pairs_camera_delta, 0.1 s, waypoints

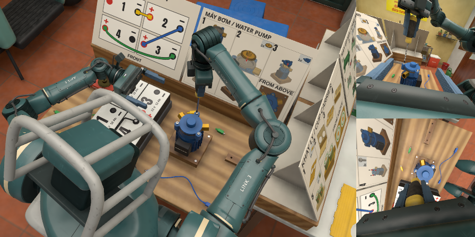R 70 -95 1056, -1 52 85, 4 85 -52, 29. L -85 -87 1130, 88 42 -22, -47 74 -48, 110. Base. Camera 1163, 3 -52 -85

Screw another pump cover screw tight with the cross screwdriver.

R: position x=+0 y=+2 z=+3 rotation rx=+0.0 ry=+0.3 rz=+0.5 grip=-29 | L: position x=+0 y=+0 z=+0 | base forward=+0 left=+0 turn_left=+0.0
